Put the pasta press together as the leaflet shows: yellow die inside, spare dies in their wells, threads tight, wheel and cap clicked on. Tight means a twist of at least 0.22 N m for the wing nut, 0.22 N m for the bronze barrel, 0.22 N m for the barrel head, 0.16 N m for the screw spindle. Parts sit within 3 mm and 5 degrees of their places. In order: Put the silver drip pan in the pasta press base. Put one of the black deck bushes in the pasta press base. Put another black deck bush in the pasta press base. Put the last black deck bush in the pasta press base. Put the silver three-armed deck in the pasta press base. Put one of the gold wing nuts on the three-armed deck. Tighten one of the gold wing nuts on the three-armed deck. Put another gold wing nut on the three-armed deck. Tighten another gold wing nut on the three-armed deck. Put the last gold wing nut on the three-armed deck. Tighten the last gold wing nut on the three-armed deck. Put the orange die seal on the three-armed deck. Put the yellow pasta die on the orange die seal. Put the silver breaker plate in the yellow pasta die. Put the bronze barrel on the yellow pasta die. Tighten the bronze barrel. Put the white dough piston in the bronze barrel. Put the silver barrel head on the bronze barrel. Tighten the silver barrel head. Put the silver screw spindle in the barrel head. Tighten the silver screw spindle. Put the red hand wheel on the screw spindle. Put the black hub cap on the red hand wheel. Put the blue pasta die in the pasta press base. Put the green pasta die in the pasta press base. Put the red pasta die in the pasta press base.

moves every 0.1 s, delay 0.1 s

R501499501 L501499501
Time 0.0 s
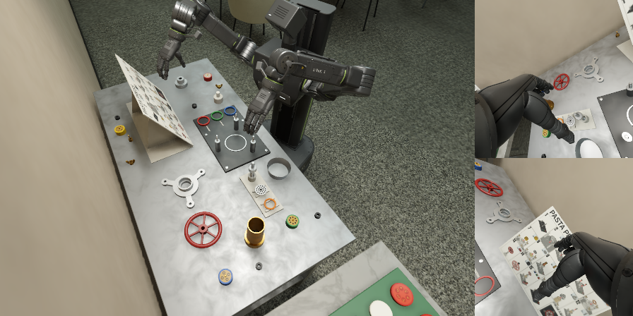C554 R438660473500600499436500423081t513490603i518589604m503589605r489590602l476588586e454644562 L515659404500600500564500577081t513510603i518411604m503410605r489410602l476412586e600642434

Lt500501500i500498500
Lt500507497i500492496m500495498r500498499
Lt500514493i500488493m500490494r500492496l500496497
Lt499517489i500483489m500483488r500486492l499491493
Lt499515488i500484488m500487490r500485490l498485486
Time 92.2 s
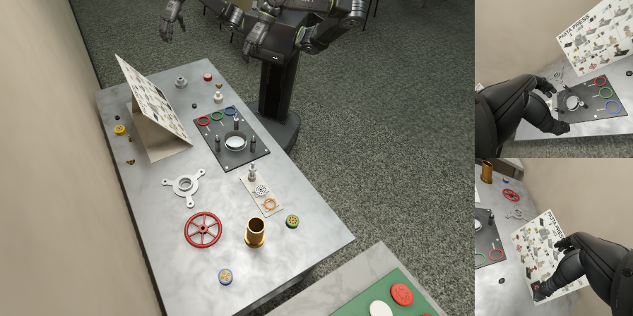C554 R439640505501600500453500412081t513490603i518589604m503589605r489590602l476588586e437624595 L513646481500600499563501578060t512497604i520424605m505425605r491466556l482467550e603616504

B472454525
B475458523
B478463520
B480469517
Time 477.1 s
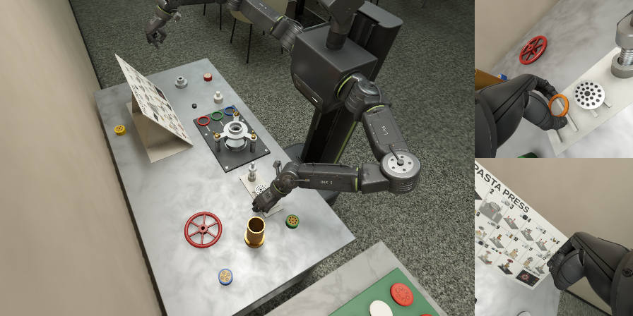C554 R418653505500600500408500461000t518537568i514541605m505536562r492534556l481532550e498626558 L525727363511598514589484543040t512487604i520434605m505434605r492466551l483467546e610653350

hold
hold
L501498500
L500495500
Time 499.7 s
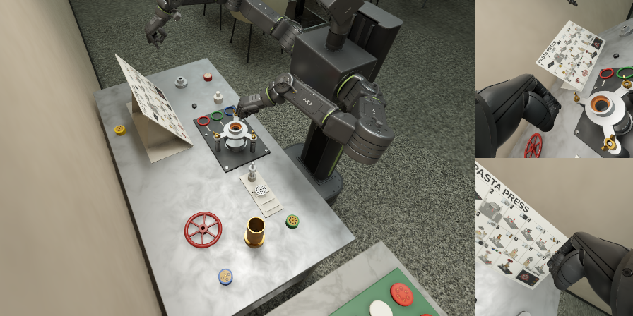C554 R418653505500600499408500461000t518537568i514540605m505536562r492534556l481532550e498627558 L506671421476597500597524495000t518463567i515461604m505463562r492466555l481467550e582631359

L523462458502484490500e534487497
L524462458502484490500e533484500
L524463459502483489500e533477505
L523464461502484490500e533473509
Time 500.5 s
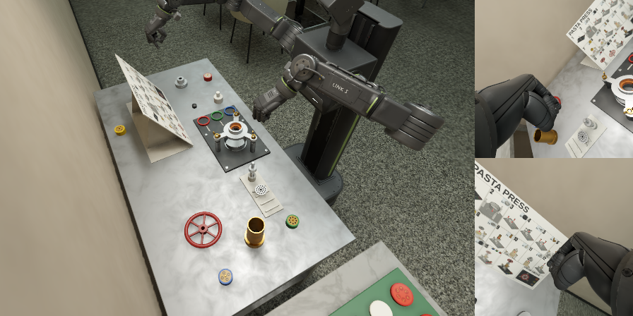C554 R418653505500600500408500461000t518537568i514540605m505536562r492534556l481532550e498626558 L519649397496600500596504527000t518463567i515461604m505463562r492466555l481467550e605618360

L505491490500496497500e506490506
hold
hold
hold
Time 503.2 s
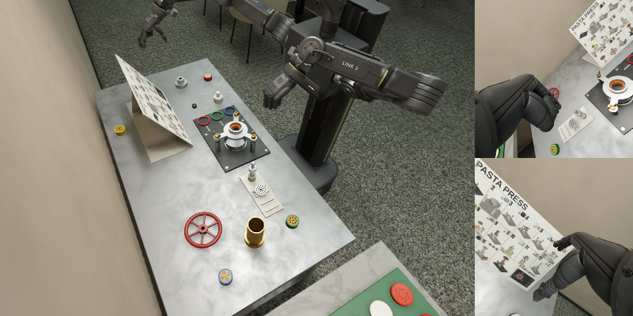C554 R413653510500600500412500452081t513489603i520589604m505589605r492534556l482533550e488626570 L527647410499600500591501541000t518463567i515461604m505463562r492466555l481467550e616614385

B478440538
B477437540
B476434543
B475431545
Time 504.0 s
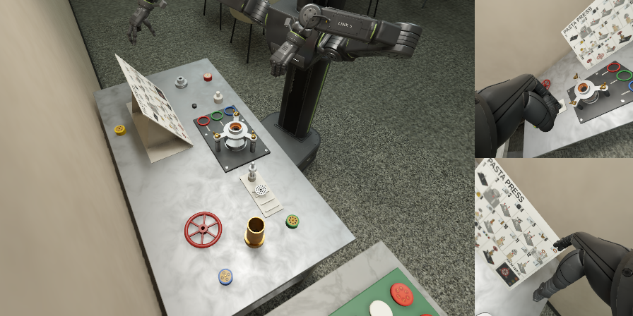C554 R400653521500600500427500432081t513489603i520589604m505589605r492534556l482533550e459626596 L534647451499600500578501562000t518463567i515461604m505463562r492466555l481467550e626614447

B474429546
B475430545
B476432544
B476434542
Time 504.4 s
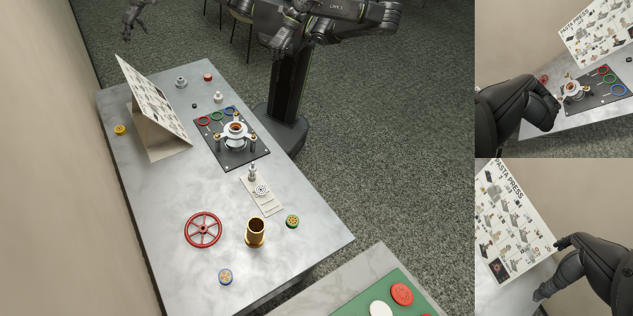C554 R391653525500600500436500423081t513489603i520589604m505589605r492534556l482533550e440626607 L534646473499600500569501572000t518463567i515461604m505463562r492466555l481467550e626614481

B477438540
B479442538
B480447535
B482452531
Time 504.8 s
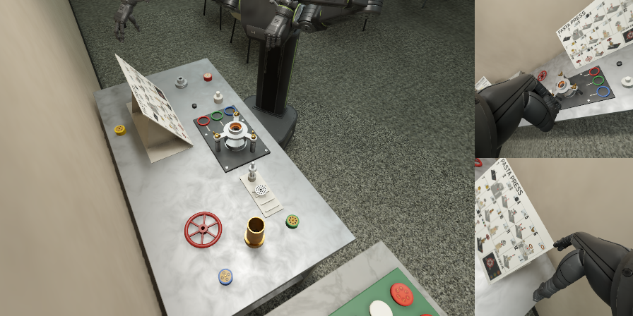C554 R383653528500600500445500416081t513489603i520589604m505589605r492534556l482533550e422626615 L531646493499600500561501579000t518463567i515461604m505463562r492466555l481467550e621614512

B484457528
B486463525
B488469521
B490475516
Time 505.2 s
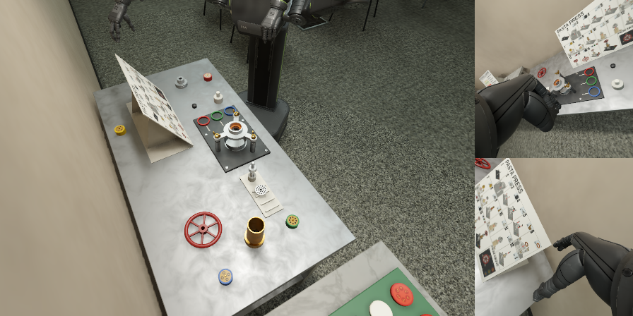C554 R378653529501600500452500412081t513489603i520589604m505589605r492534556l482533550e409626619 L528647505499600500554501584000t518463567i515461604m505463562r492466555l481467550e616614533

B493481511
B495488507
B498495504
B496496506
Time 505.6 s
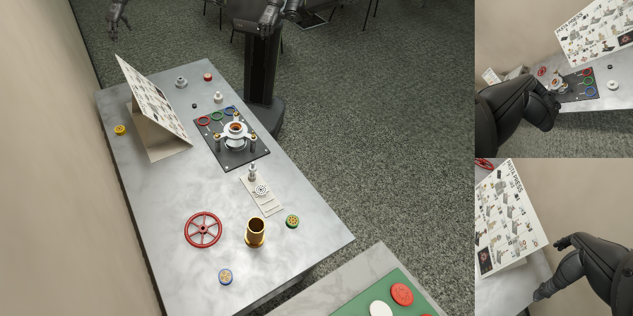C554 R375653529501600500455500411081t513489603i520589604m505589605r492534556l482533550e403626621 L526646510499600500552501585000t518463567i515461604m505463562r492466555l481467550e613615542

B491491513
B484483522
B477475532
B471468541
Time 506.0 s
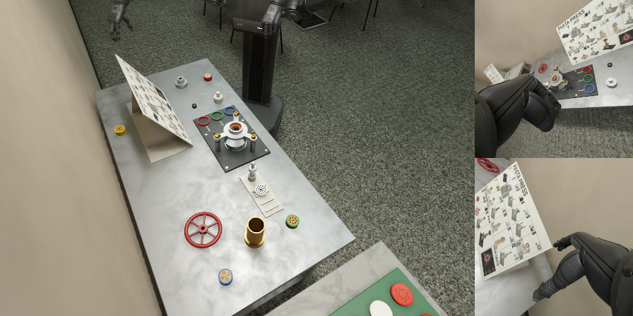C554 R378653528500600500459500409081t513489603i520589604m505589605r492534556l482533550e401626621 L529647515499600500548501588000t518463567i515461604m505463562r492466555l481467550e614614550

B466462549
B462457555
B458452560
B456448565
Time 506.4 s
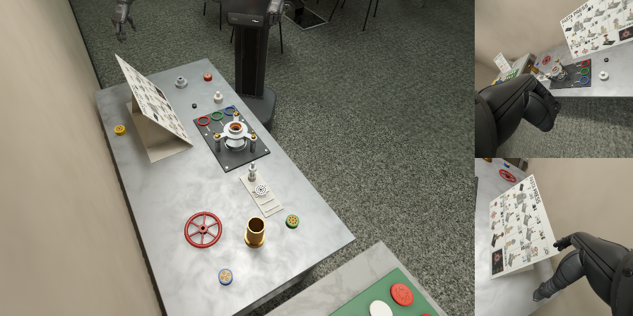C554 R384653527500600500472500404081t513489603i520589604m505589605r492534556l482533550e394627622 L535647536499600500535501594000t518463567i515461604m505463562r492466555l481467550e615614580

B454446568
B453445570
B453445570
B454445568
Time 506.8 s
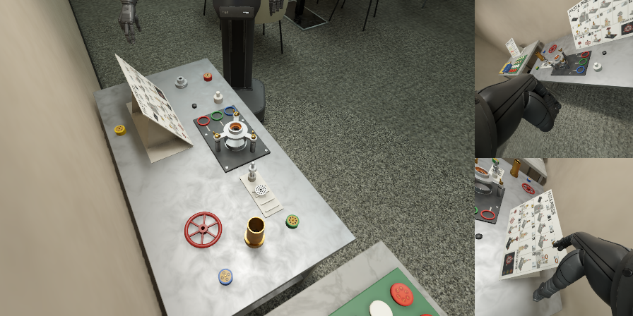C554 R392653526500600500491500400081t513489603i520589604m505589605r492534556l482533550e383627622 L538647565499600499516501599000t518463567i515461604m505463562r492466555l481467550e608614622

B456448565
B458452561
B462456556
B466461549
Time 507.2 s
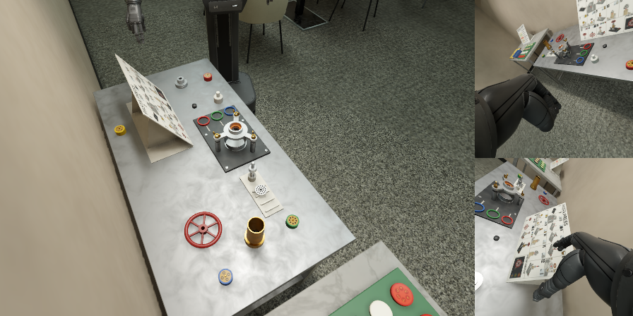C554 R399653527501600500510500400081t513489603i520589604m505589605r492534556l482533550e373626619 L536646592499600499498501600000t518463567i515461604m505463562r492466555l481467550e594614661

B471468541
B477475533
B484482524
B490489514
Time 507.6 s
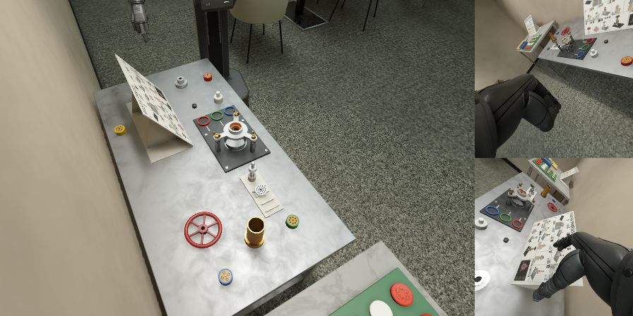C554 R403653528501600500521500402081t513489603i520589604m505589605r492534556l482533550e367626616 L532646608500600499487501599000t518463567i515461604m505463562r492466555l481467550e581614685

B497495506
B502491503
B506481506
B509468511
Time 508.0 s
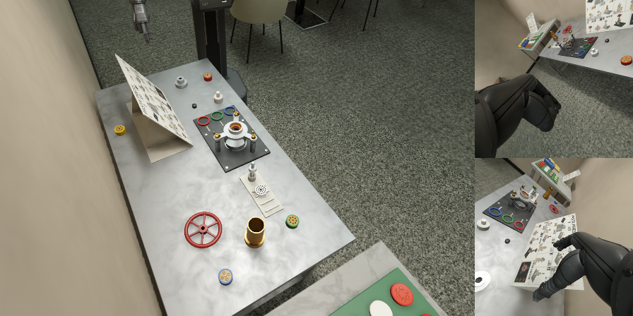C554 R404652526500600500523500403081t513489603i520589604m505589605r492534556l482533550e364626613 L531647608499600499484501599000t518463567i515461604m505463562r492466555l481467550e575614689

B513457516
B516448519
B518441521
B519437523
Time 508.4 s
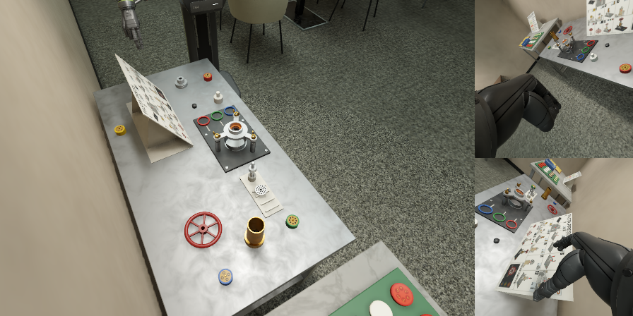C554 R396653513501600500527500404081t513489603i520589604m505589605r492534556l482533550e355627601 L519646601500600499480501598000t518463567i515461604m505463562r492466555l481467550e563614685

B519435524
B519435524
B519437522
B518441521
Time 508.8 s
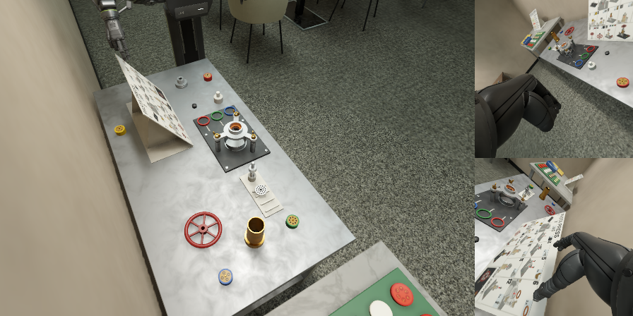C554 R386653493500600500534500406081t513489603i520589604m505589605r492534556l482533550e339626579 L503647590500600499473501596000t518463567i515461604m505463562r492466555l481467550e542614676

B516448518
B512458515
B509469511
B506480508
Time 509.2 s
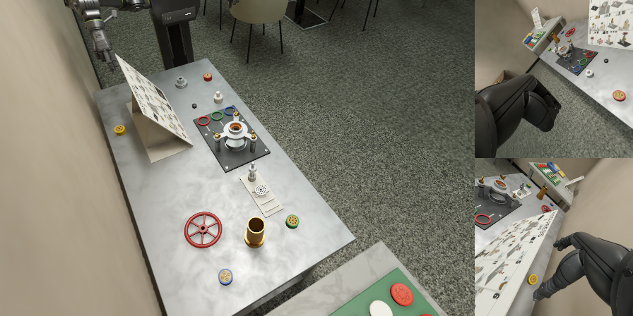C554 R379653477501600501538500408081t513489603i520589604m505589605r492534556l482533550e328626559 L491647579500600499469501595000t518463567i515461604m505463562r492466555l481467550e525615668

hold
hold
hold
hold
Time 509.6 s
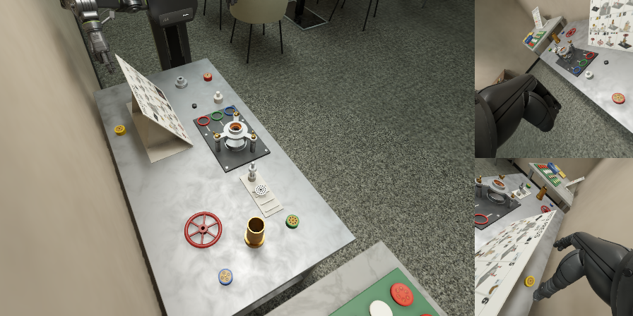C554 R379653475500600500539500408081t513489603i520589604m505589605r492534556l482533550e325626555 L490647578500600499468501595000t518463567i515461604m505463562r492466555l481467550e521615666

hold
hold
hold
hold
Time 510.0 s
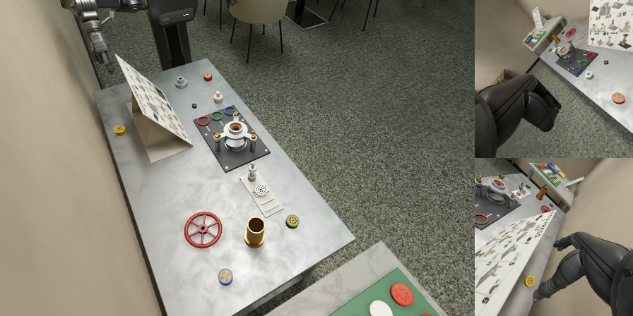C554 R378653475501600500539500408081t513489603i520589604m505589605r492534556l482533550e325627555 L489647578500600499468501595000t518463567i515461604m505463562r492466555l481467550e521614666

R496499496t500502500i500499500m500498500
R491500488t500504501i500497501m500497500
R486501478t500507502i500498501r500500499
R482502471t500504501i500496500m500497500
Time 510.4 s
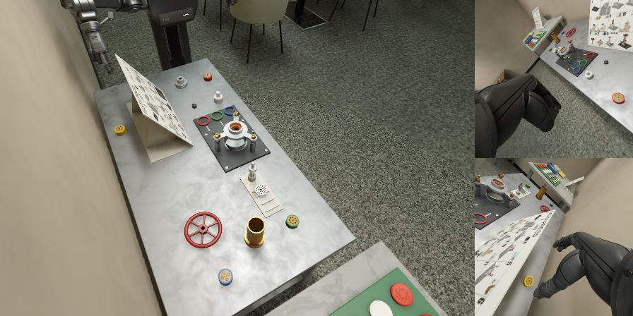C554 R377653473501600500539500408081t513492604i520587605m505587605r492534556l482533550e326627554 L490647578500600499468501595000t518463567i515461604m505463562r492466555l481467550e521614666

R479507466499499500500t500505501
R478513466t500509501i500496501m500496501r500500499l500500499
R480520472t500501500i500500499m500496500r500500501l501500500
R484525479t500501499i500502498m500495500r500500501
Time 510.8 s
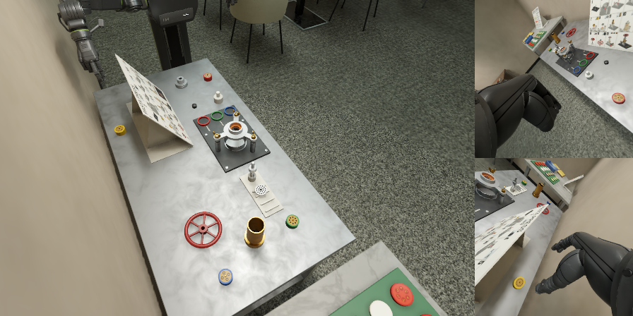C554 R371655462501600500540500408070t513500605i519580607m505584605r492534555l482533549e331629551 L490647578500600499468501595000t518463567i515461604m505463562r492466555l481467550e521614666

R488524487i500503498l500500501
R493520493i501503498
R496512497i501503498
Ri501503498
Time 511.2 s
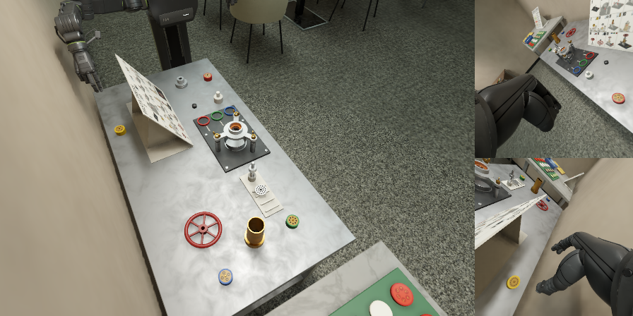C554 R367663458501600500540500408068t513499604i520579607m505580605r492534556l482533550e333633548 L489647578500600499468501595000t518463567i515461604m505463562r492466555l481467550e521614666

hold
R500500501i500499499
Ri500501498
Ri500499498
R500501502i500503498 L500501501
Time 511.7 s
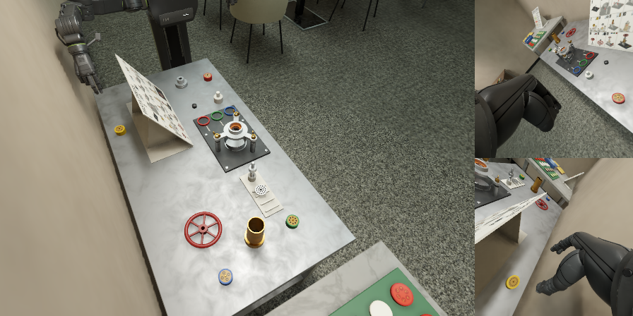C554 R367664457500600500540500408067t513499604i520577607m505580605r492534556l482533550e333634548 L490647578500600499468501595000t518463567i515461604m505463562r492466555l481467550e521614666

R500506502e503505500 L500507501e500507499
R500515502e503514500 L500516501e500516499
R500524501e503523499 L500525501e500525499
R500532501e501530499 L500533501e501530499
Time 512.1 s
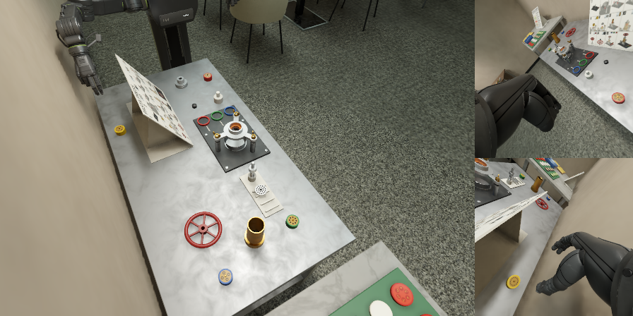C554 R367666457501600500540500408068t513499604i520580606m505580605r492534556l482533550e333635548 L489649578500600499468501595000t518463567i515461604m505463562r492466555l481467550e521616666

R500533501e500531499 L500534501e502532499
R500533502e500531499 L500533502e501531499
R500530502e501530499 L500530502e501530499
R500528502e502529499 L500528502e500529499
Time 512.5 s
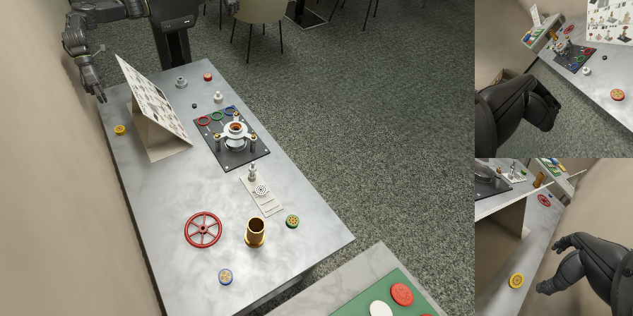C554 R367678457500600500540500408068t513499604i520580606m505580605r492534556l482533550e333646548 L489660578500600499468501595000t518463567i515461604m505463562r492466555l481467550e521628666

R500527501e502529499 L500528501e500529499
R500526501e503528499 L500526501e500528499
R500521501e504526499 L500522501e499526499
R500513502e504519499 Le498518499
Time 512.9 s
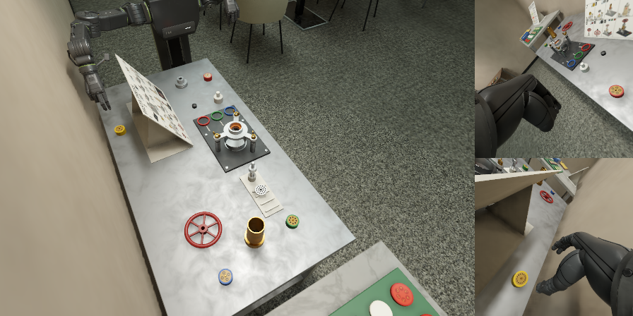C554 R367686457500600500540499408068t513499604i520580606m505580605r492534556l482533550e333653548 L489668578500600499468501595000t518463567i515461604m505463562r492466555l481467550e521635666

hold
hold
hold
hold
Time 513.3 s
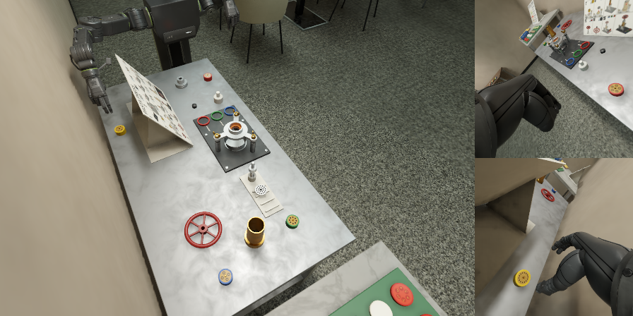C554 R367689457500600500540500408068t513499604i520580606m505580605r492534556l482533550e333658548 L489671578500600499468501595000t518463567i515461604m505463562r492466555l481467550e520639666

R500506501
R500512500
R500520501
R500525501500501500500 L500500501
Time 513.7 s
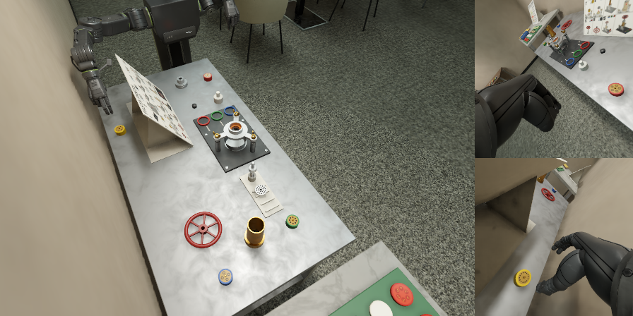C554 R367691457500600500540499408068t513499604i520580606m505580605r492534556l482533550e333658548 L489671578500600499468501595000t518463567i515461604m505463562r492466555l481467550e520639666

R499530502
R499533501
R498535501
R498535501
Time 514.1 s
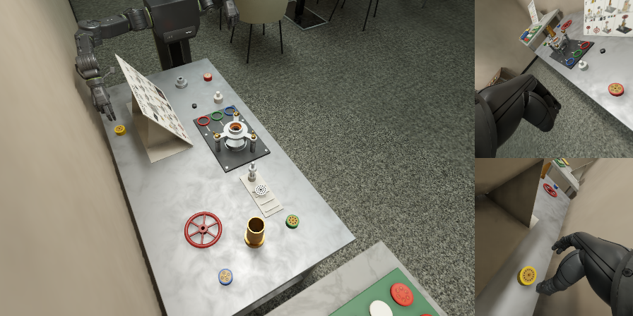C554 R366702457500600500539500408068t513499604i520580606m505580605r492534556l482533550e330663548 L489671578500600499468501595000t518463567i515461604m505463562r492466555l481467550e521639666

R499532501500501500500e498510498
R500528501e500508498
R501522501e501506498
R501516501e502505498
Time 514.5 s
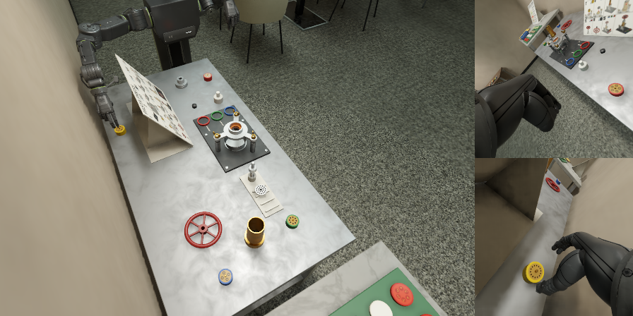C554 R366711457500600500539500408068t513499604i520580606m505580605r492534556l482533550e329666548 L489672578500600499468501595000t518463567i515461604m505463562r492466555l481467550e521639666

R500509501
hold
hold
hold
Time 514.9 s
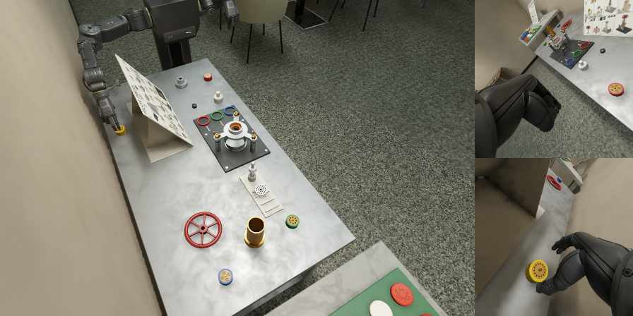C554 R366714457500600500538500408068t513499604i520580606m505580605r492534556l482533550e329667548 L489672578500600499468501595000t518463567i515461604m505463562r492466555l481467550e520640666

hold
hold
hold
R501499502
hold
hold
R501499501
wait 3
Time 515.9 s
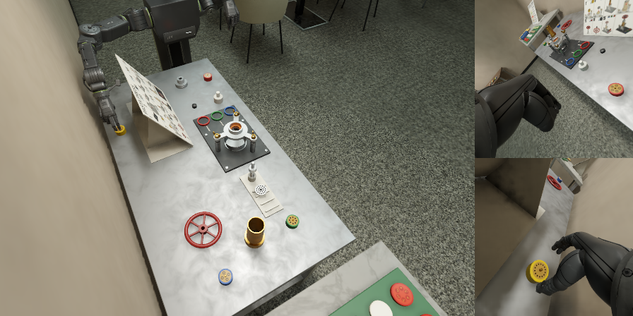C554 R367714457500600500538500408068t513499604i520580606m505580605r492534556l482533550e329667548 L489672578500600499468501595000t518463567i515461604m505463562r492466555l481467550e520640666

R499502501t500501500i500499499m500499500
R499505500m500498500
R498510500i500498500
R498513500501500499500t500502500m500498500
R498516500
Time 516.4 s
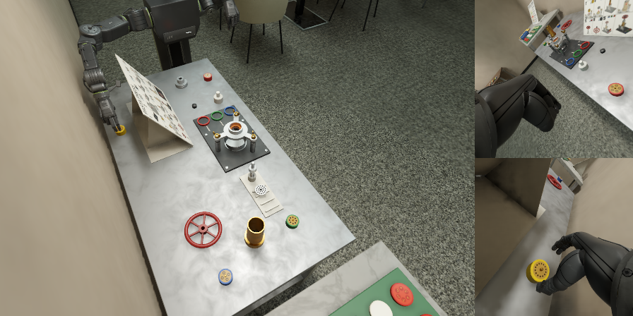C554 R366716457500600500538500408066t513500604i520579605m505578605r492534556l482533550e329667547 L489672578500600499468501595000t518463567i515461604m505463562r492466555l481467550e520640666

R499517501t500502500
R500517501i500499500m500499500
R500516502t500502500i500498500m500498500
R500513501
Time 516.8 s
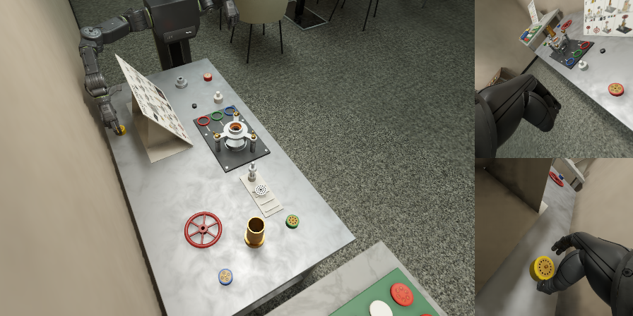C554 R366722457501600501538500408063t513502604i520577605m505577605r492534556l482533550e330670547 L489672578500600499468501595000t518463567i515461604m505463562r492466555l481467550e520640666

R501509501m500499500
hold
hold
hold
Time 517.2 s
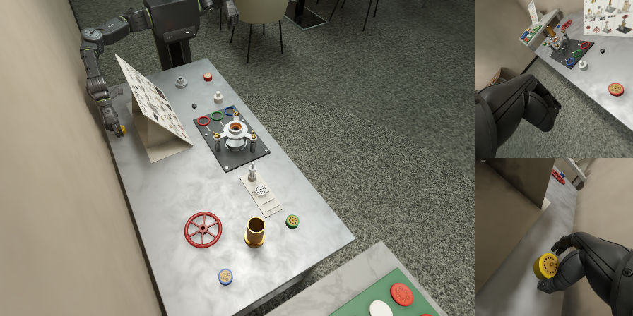C554 R366725457501600501538500408060t513503604i520576605m505576605r492534556l482533550e330671547 L489672578500600499468501595000t518463567i515461604m505463562r492466555l481467550e520640666

hold
Rt500507500i500495500m500494500
Rt500513500i500489500m500489500
Rt500513500i500489500m500488500
Rt500503501i500489500m500489500
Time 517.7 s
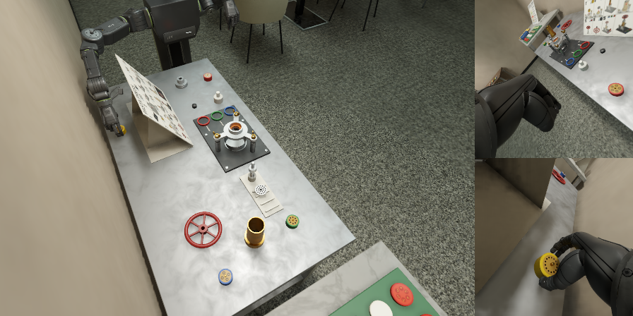C554 R366725457501600501538500408045t513511604i520569605m505568605r492534556l482533550e330672547 L489672578500600499468501595000t518463567i515461604m505463562r492466555l481467550e520640666

Rt500503500i500500499m500499500r500500499
Rt500512499i500498500m500498499r500500498l501500498
Rt501521496i499497499m500497498r500500497
Ri499494500m500494498
